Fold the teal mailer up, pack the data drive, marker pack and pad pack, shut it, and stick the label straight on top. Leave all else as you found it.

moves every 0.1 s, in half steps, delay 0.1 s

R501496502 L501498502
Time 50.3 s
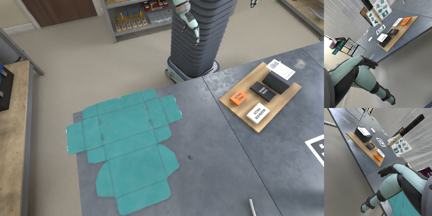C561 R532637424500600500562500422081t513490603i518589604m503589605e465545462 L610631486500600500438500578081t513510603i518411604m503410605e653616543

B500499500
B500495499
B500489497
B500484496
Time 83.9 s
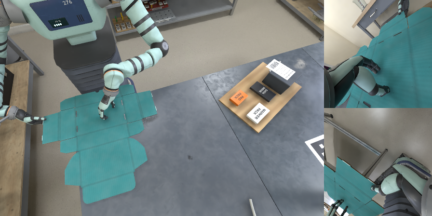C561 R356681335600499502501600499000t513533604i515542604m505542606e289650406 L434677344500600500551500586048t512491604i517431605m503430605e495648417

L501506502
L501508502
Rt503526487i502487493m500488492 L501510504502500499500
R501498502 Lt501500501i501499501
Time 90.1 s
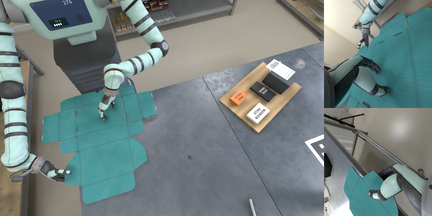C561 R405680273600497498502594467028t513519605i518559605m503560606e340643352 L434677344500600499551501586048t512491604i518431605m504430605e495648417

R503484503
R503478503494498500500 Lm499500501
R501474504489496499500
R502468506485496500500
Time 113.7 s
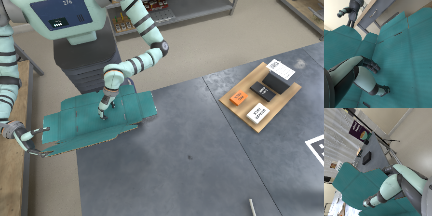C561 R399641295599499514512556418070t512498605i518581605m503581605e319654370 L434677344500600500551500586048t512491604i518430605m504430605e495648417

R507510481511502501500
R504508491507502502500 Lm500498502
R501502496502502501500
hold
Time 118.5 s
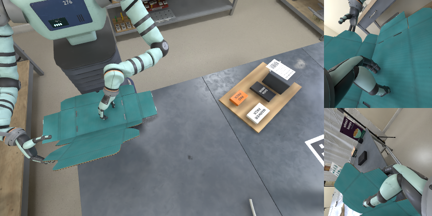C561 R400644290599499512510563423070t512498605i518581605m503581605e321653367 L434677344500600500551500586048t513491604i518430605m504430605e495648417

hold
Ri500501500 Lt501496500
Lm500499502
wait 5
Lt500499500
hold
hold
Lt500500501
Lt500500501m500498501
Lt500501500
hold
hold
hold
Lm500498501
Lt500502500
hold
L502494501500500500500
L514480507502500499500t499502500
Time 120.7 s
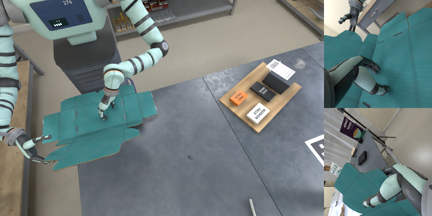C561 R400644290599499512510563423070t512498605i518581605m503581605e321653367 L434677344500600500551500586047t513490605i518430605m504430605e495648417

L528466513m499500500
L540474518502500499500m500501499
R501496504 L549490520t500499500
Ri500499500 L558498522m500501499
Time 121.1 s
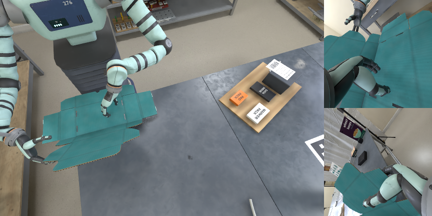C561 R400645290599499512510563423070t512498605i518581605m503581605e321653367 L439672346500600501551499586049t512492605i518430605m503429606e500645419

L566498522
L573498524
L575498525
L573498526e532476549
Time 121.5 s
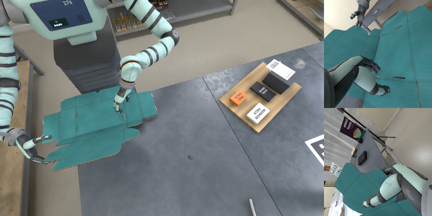C561 R400644290599499512510563423070t512498605i518580605m503581605e321653367 L454672351500600501551499586048t512491605i518430605m503430605e509640429

L569498525
L562498521
L552502517
L543518513
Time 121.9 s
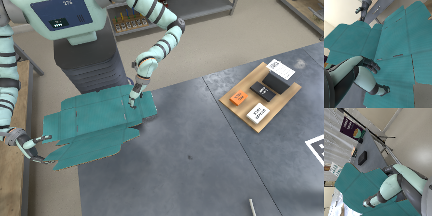C561 R401644290599499512510563423070t512498605i518580605m503581605e321653367 L468672355500600501551499586048t512491605i518430605m503430605e516633440

L534528511
L521518507
hold
hold
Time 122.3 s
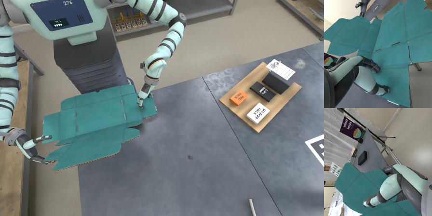C561 R401644290599499512510563423070t512498605i518580605m503581605e321653367 L477677358500600501551499586048t512491605i518430605m503430605e517632445

L498498501
hold
L499504502
L499510502
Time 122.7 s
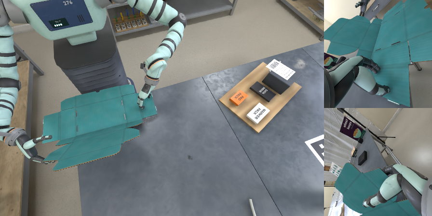C561 R401644290599499512510563423070t512498605i518580605m503581605e321653367 L477677358500600501551499586048t512491605i518430605m503431605e517632445

L499514502
Li500500501m501499501
Lt501500500
L501514504
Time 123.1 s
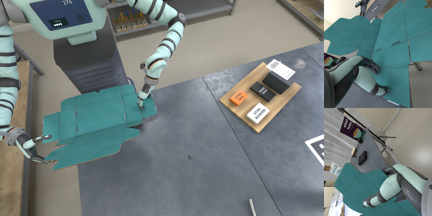C561 R400644291599499512510563423070t512498605i518580605m503581605e321653367 L477677358500600500551500586048t512491604i518431605m503431605e516633444

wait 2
Lm500498501
Li500499500
hold
Lt501499500
Rt500502500i500497500m500497500
R501498502498500499500t500507500i500491500m500491500
R501496502496498499500t500511500i500488500m500488500 Li500499501m500498502
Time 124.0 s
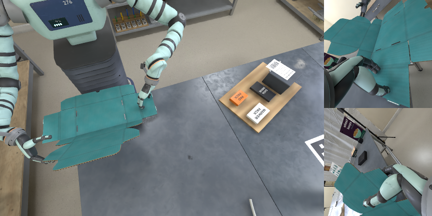C561 R400644291599499512510563423067t512499605i518579605m503580605e321653367 L477677358500600500551500586048t512491604i518431605m504431605e516633445

R502494508492498500500t500510500i500488500m500488500
R502490514485498500500t500510500i500488500m500488500 Lt502499501
R500484523481496499500t500510500i500495500m500495500 Li500498500m500497501
R497480534479494499500t500508500i500502500m500495500
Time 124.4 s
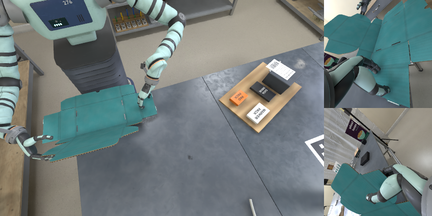C561 R400643293599499513511556418041t512511605i518565605m503565605e321654368 L477677358500600499551501586047t513491605i518431606m503431605e516633445

R493478541477494500500t500503500m500497500
R490478546475494499500t500499500i500499500m501500500 Li500498500m500497501
R487482553473494499500t501505498i500492499m500499499
R486486556473492499500t501515497i500486498m500496499e486516547 L501514502
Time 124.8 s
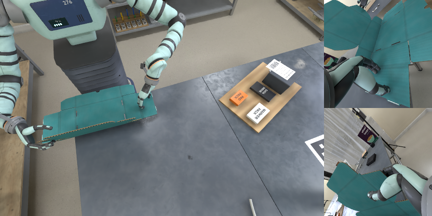C561 R398639303598502517515539409036t512516605i518566605m504564605e318657375 L477677358500600500551500586047t513491605i518431606m503431605e517633445

R486488556475492500500t502524493i500483496m500491498 Li500498500
R484492556475494500500 Lt501500500m500496501
R484498556473494499500t499490502i500506501m500501501
R484502556473492499500i500512503e490514556
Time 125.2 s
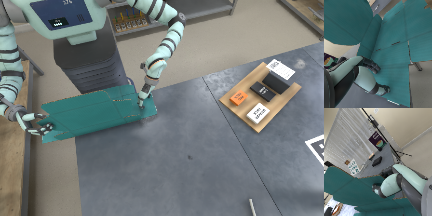C561 R395638315598507521519520404004t514537599i518550602m504556603e314660386 L477677358500600500551500586047t513491605i518431605m504431605e516632445

R485506554475492499500t499482505i500513503
R486510549475492499500i500504501m500501500
R487514545472492497500i500499500
R489516542470492498500t500499500 Lt501501499
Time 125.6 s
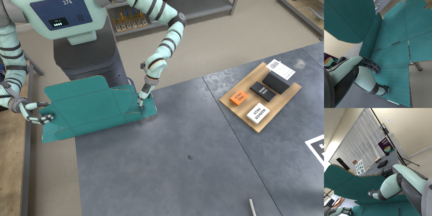C561 R391640327597511524524500403032t513518605i518563606m504562605e312662399 L477677358500600500551500586047t513491605i518431605m504431605e516632444

R488520540470492498500m500499500
R488522539470492498500 Li500497500
R489524536470492498500m500498500
R489526534470492498500e521506540
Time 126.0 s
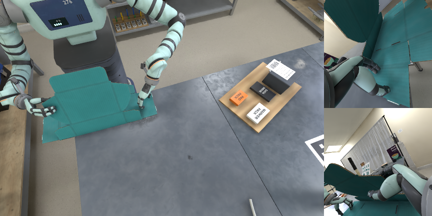C561 R388645336595514526529477407031t513518605i518561605m504562606e312664410 L477677358500600499551501586048t513491604i518430605m504431605e516633445

R490528534470492498500
R492528531473492499500m499497500 Lt501500501
R495518518484494500500 Lt500500501m499496502
Rm500497499
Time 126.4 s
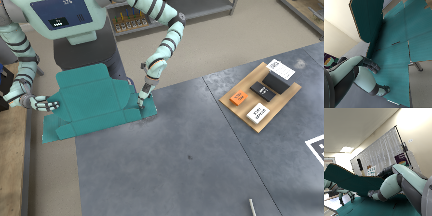C561 R386651343594519527533458416031t513518605i518561605m503561606e317665418 L477677358500600499551501586048t513491604i518430605m504430605e516633445

Rm500498499
R500498500500500500500
R500498500 Lm500495502
Li500499500
Lt500501500
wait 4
R501500498m501499500
hold
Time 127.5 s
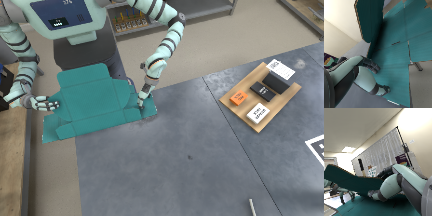C561 R386652343594519528533457416030t513518605i518561605m503560605e317665419 L477677358500600500551500586048t513491604i518430605m504431605e516633445

Li500500499
Rm500500499 Lm499494502
Li500501500
R501500502
R498506507494498502500
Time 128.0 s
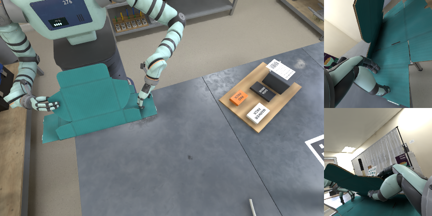C561 R386652343594519528533457416031t513518605i518561605m504561605e317665418 L477677358500600500551500586048t513491604i518430605m503431605e516633445

R495514514486498502500m499499500e494496508
R495520518481496499500e488496509
R493524519481494499500 Lt499500500
R493522514483496498500
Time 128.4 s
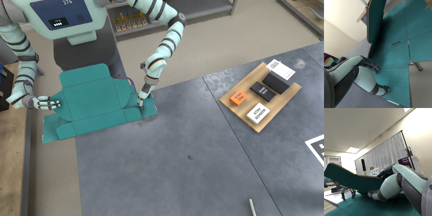C561 R384656346594522528535447423031t513518605i518561605m503562605e316664420 L477677358500600500551500586048t513491604i518430605m503431605e516633445

R496516509485496500500m500497500 Lm500493502
R500512506492498500500
R501506504496498501500
R501502502498498501500m500495499
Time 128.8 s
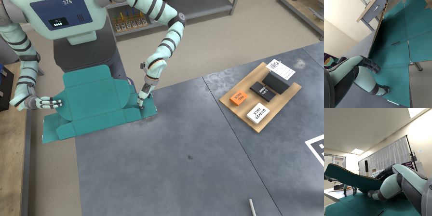C561 R384659348593524527536440428032t513518605i518561605m503563606e317664421 L477677358500600500551500586048t513491604i518431605m503431605e516633445

R502500499500500500500
R503492495506502500500
R504484491513502501500m500495499
R507476486519504501500
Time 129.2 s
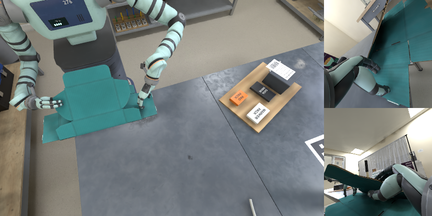C561 R384658348593523528536442427031t513518605i518561605m503561605e317664421 L477677358500600500551500586048t513491604i518430605m503431605e516633445

R509468479523506502500
R510464475528506503500
R509464473530508502500 Lt499501501
R510466468530508502500 Li500500501
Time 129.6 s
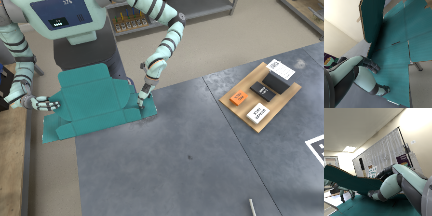C561 R386653344594520528534455418029t513518605i518561605m503558605e313664418 L477677358500600500551500586048t513491604i518431605m503431605e516633445

R514466467530508502500m500500499 Lm500493502
R513468465530508502500m500501500 Lt499501500
R511472464530508502500
R512474461532508502500m500501501 Lm500492502
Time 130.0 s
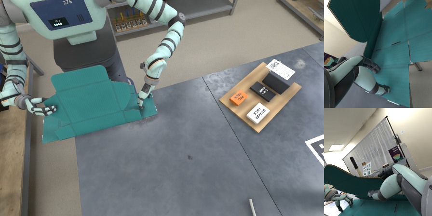C561 R388645335595515527530479407030t513518605i518561605m503559605e308662409 L477677358500600500551500586047t513491605i518431606m503431605e516633444

R512476461532508502500m500501500e489490451 Li500499499
R512478460530508502500m500501500
R511482458527508501500m500501500 Lt499501499
R512486460523506500500 Lm500492501
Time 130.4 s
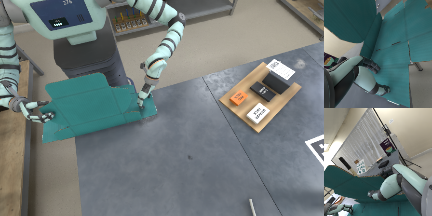C561 R391640326596511525525502403030t513518605i518561605m503561605e304659397 L477677358500600500551500586048t513491605i518430605m504431605e516633445

R510488462519506501500
R509492464517504502500 Lt499501500
R508494469515504500500 Li500501500m499492502
R506496476513504501500
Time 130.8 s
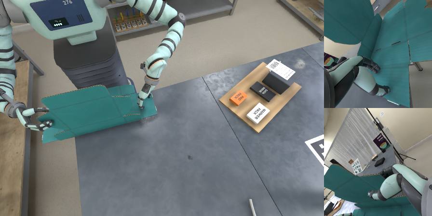C561 R393638319597508523522515403031t513518605i518561605m503561605e305656387 L477677358500600500551500586048t513491604i518430605m504431605e516633445

R505496482509502502500
R503498487506502500500
R502498491
hold
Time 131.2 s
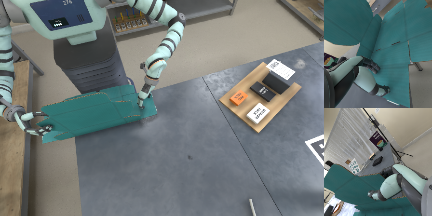C561 R394638314597506522520522405031t513518605i518561605m503561605e306655383 L477677358500600500551500586048t513491604i518430605m503431605e516633445

Li500501501
hold
Lm500491503
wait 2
Lt499500501i500501500
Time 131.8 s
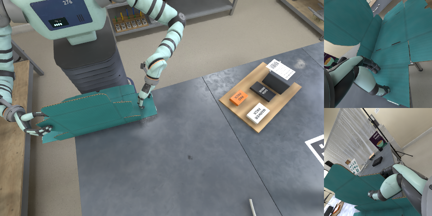C561 R394637314597506521520522404031t513518605i518561605m503561605e306655383 L477677358500600499551501586048t513491604i518430606m504431605e516633445

Lm499491502
Rm500499500
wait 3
Lt500500499i500500499
Lm500490501
hold
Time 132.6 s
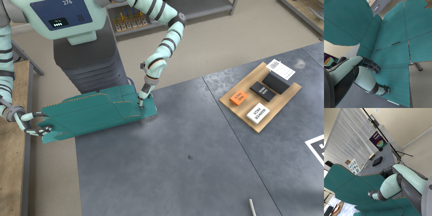C561 R394637314597506521520522404031t513518605i518561605m503561605e306655383 L477677358500600500551500586048t512491605i518431606m503431606e516633445

hold
hold
hold
Li500499501
Lm499491502
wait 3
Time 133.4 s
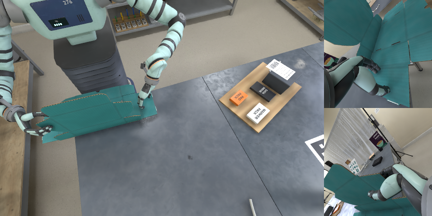C561 R394637314597506521520522404031t513518605i518561605m503561605e306655383 L477677358500600499551501586048t513491604i518431605m503430605e516633445

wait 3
Lt500500501m499492502
Li500498500
hold
Rm501499499
Lm500492502
hold
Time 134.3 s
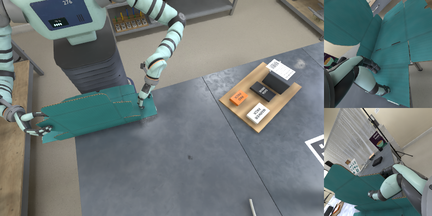C561 R394637314597506521520522404030t513518605i518561605m504560605e306655383 L477677358500600500551500586049t512491605i518430606m503430605e516633445

hold
Li500501500
Lm499493502
Rm499500501
Lt500500499
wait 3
Lt501499500
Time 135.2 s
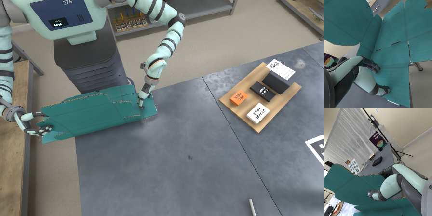C561 R394637314597506521520522404031t513518605i518561605m503561606e306655383 L477677358500600499551501586049t513491604i518430605m503430605e516633445

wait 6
Lm500493501
Lt501498501
hold
hold
Li500501499
hold
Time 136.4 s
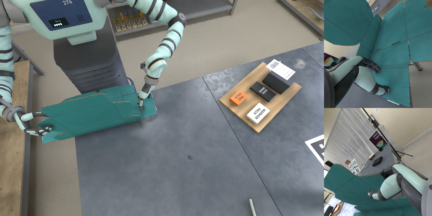C561 R394637314597506521520522404030t513518605i518561605m503561606e306655383 L477677358500600500551500586048t513491605i518431605m504430605e516633445

Lm500494502
hold
Li500499501
hold
Lt500499500
Lm499494502
hold
hold
Lm499495502
hold
Lt500499499
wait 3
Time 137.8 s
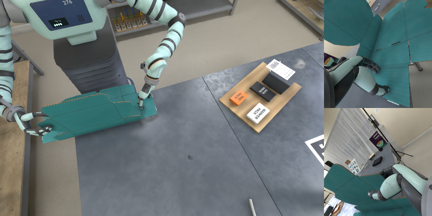C561 R394637314597506521520522404031t513518605i518561605m503561606e306655383 L477677358500600500551500586048t513491604i518430605m503430605e516633445

hold
hold
Lt500500501
Lm500495502
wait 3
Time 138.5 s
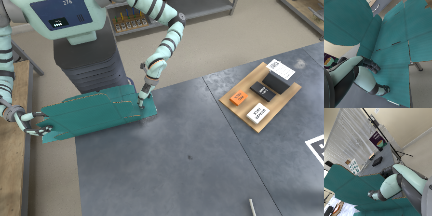C561 R394637314597506521520522404030t513518605i518561605m503561606e306655383 L477677358500600500551500586047t513490605i518431605m503430605e516633445

Lt500501500
hold
hold
Li500500499
hold
hold
Lt500502500i500500501
Li500500501
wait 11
Lt499502500m499494501
Li500500499
Lt499503500
L501514504
Lt500503500
Li500500501m500494502
hold
hold
hold
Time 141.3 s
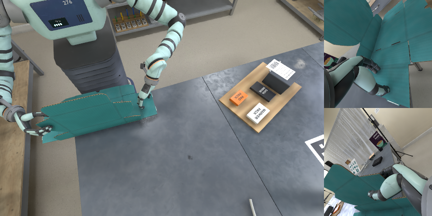C561 R394637314597506521520522404030t513518605i518561605m503561606e306655383 L477677358500600500551500586048t512490604i518431605m503430605e516633445

hold
hold
Lt500504500
hold
hold
hold
Lm501495502
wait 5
Lt500503501i499499500
hold
hold
hold
hold
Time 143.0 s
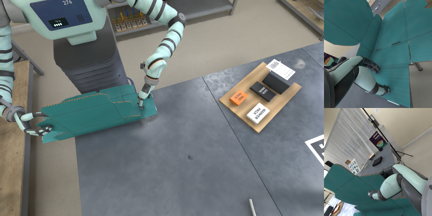C561 R394637314597506521520522405030t513518605i518561605m503561606e306655383 L477677358500600500551500586048t513491605i517430605m504430605e517633445

Li501500500
hold
Lt500503499m500495502
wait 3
Li500501500
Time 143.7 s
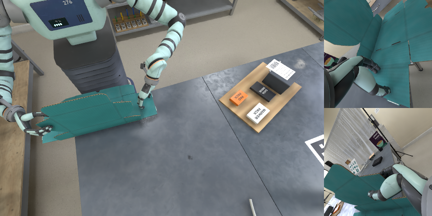C561 R394637314597506521520522404030t513518605i518561605m503561606e306655383 L477677358500600499551501586050t513493604i518430605m504430605e516633445

hold
hold
Lt500500501
hold
Lt500499500m499495502
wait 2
Lt500498500
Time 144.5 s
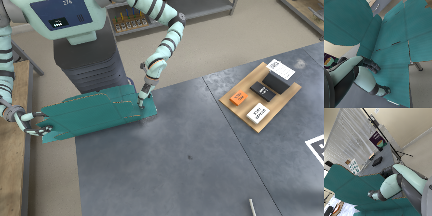C561 R394637314597506521520522404030t513518605i518561605m503561606e306655383 L477677358500600499551501586050t513493604i518431605m503430605e516633445

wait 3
Rm500500499 Lt500497500
hold
Lm500496502
hold
Lt501496500
hold
hold
Li499500499
Lt501496500
Li500499500
Lt501495500m500496501
hold
Li500501500
Li500501500m500497502
hold
hold
Lm500498502
hold
Li500501500
hold
hold
Li500502500
Lt500495501
Lm500498502
hold
Li500499500
Lm500499502
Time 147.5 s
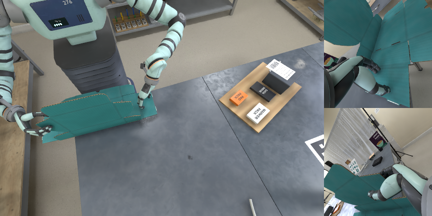C561 R394637314597506521520522404031t513518605i518561605m503561605e306655383 L477677358500600500551500586048t513491605i518432605m503430605e517633445

Lt500495499
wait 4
Lt500498500
Lt500499500
Lm500499501
hold
Lt501500500
R499500498 L499510502
R492502479 L489492499t500501500
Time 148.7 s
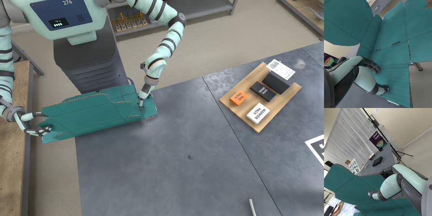C561 R394637314597506521520522405031t513518605i518561605m503561605e306655383 L477677358500600500551500586046t513489604i518431605m503430605e516633445

R483504461 L479472493
R477504454 L472468487502502501500t500501500
R474506457e509492479 L465480485502504501500t500501500m500501499
R476508465498500501500m500500501 L460490484500508500500t500501500
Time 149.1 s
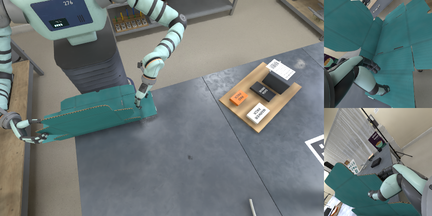C561 R391639306597506522520522405031t513518605i518561605m503561605e305653379 L473673356500600501552499586047t513490604i518431605m503429606e517632441

R480510472494498502500 L457494480500510500500
R484510478486496504500 L452498476500510500500t500501500
R482512480481494505500 L449498472500512500500
R482512480476492504500 L447498473500512500500
